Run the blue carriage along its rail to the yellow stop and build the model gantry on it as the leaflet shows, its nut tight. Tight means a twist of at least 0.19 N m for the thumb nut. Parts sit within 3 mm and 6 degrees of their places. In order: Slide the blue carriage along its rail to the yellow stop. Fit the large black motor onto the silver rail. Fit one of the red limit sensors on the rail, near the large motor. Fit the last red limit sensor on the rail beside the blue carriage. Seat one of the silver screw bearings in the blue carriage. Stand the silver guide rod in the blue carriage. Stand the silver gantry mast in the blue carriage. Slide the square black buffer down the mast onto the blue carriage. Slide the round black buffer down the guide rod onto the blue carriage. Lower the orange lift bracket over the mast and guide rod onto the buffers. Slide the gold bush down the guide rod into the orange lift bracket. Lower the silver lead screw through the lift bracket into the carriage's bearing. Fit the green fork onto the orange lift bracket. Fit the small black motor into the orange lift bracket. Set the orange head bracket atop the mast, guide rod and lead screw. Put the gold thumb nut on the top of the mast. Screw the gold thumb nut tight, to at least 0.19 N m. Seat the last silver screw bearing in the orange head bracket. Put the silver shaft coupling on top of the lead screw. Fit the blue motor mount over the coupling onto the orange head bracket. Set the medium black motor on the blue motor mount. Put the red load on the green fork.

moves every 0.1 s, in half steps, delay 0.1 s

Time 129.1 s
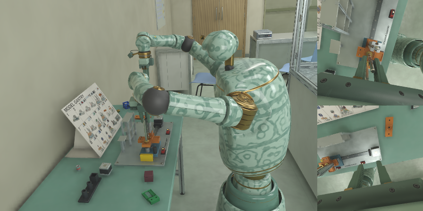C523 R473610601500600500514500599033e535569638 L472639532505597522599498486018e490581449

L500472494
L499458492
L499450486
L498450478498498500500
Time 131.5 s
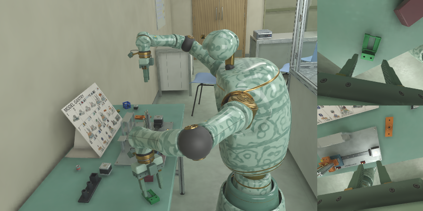C523 R473610601500600500514500599033e535568638 L479675450512598484584498555060e516596405

hold
hold
L500506496
L497514492500502502500
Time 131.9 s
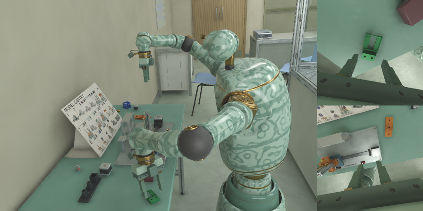C523 R473610601500600500514500599033e535569638 L480675449512598483584499555060e516596404

L499524492
L501530492498502502500
L501522494
L502512498
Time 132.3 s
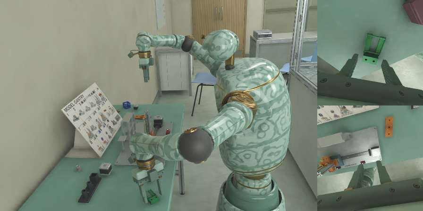C523 R473610601500600500514500599033e535569638 L479681447511598482584500554060e516598404

hold
hold
L500498500502500500468
hold
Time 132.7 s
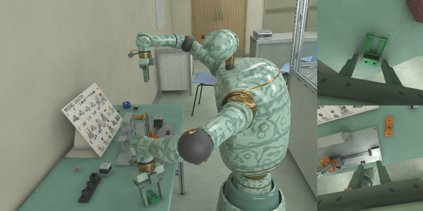C523 R473610601500600500514500599033e535568638 L479682447511598482584500554060e515599404

hold
hold
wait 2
L502492500
L502482504
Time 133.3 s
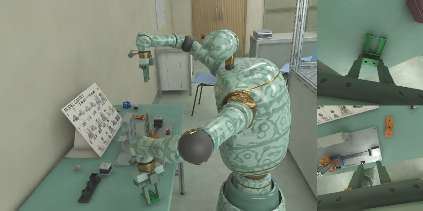C523 R473610601500600500514500599033e535569638 L479682447511598483584500554037e516599404

L501466516498494500500
L501450532498486500500
L502442554500478498500
L502442572500472498500
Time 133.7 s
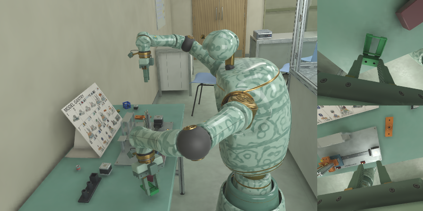C523 R473610601500600500514500599033e535568638 L479673452512598483580500560037e515597405

L501454584500468500500
L501468588500466500500
L501484580500468498500
L501498564502474498500
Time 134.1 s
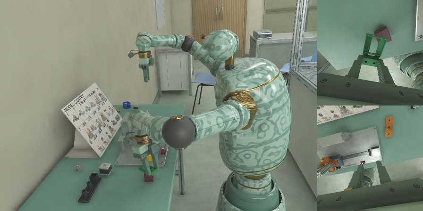C523 R473610601500600500514500599033e535568638 L479665469516598486565500576037e505593415

L501506540502484500500
L499508518502492502500
L500504506
hold
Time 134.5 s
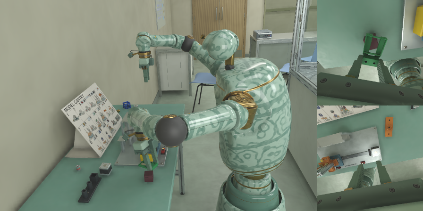C523 R473610601500600500514500599033e535568638 L479666479518598489554499584037e500595421

hold
hold
B502498500
B506495500
L500500502 B509492500
